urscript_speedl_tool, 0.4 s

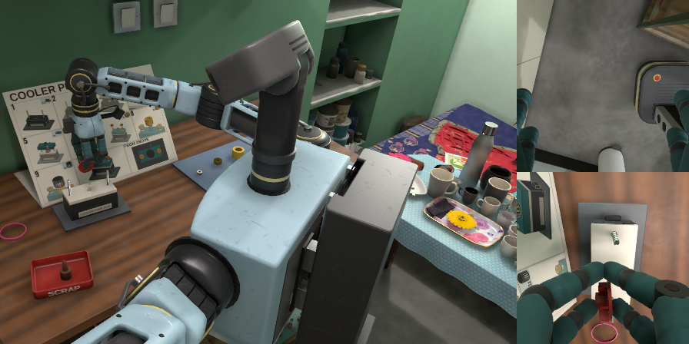R -344 664 1002, -1 100 2, 62 2 -79, 0, tips 19 -5 130, 19 7 130, -19 13 131, -19 -12 131. L -400 591 312, 0 100 0, 44 0 90, 112, tips 19 66 131, 19 -66 131, -19 -66 131, -19 66 131. Base. Camera 811, 6 55 84, 99 -11 0

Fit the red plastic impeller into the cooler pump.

speedl(in_tool([0.213, 0.034, 0.004, 0.42, 0.01, 0.01]), a=5) # right
rq_move(254) # right
set_thumb([0.000, 0.000, 0.000]) # right
set_index([0.000, 0.000, 0.000]) # right
set_middle([0.000, 0.000, 0.000]) # right
set_ring([0.000, 0.000, 0.000]) # right
speedl(in_tool([-0.001, 0.001, -0.001, 0.00, 0.00, 0.00]), a=5) # left
rq_move(0) # left
set_thumb([0.000, 0.000, 0.000]) # left
set_index([0.000, 0.000, 0.000]) # left
set_middle([0.000, 0.000, 0.000]) # left
set_ring([0.000, 0.000, 0.000]) # left
set_base([0.000, 0.000, 0.000])
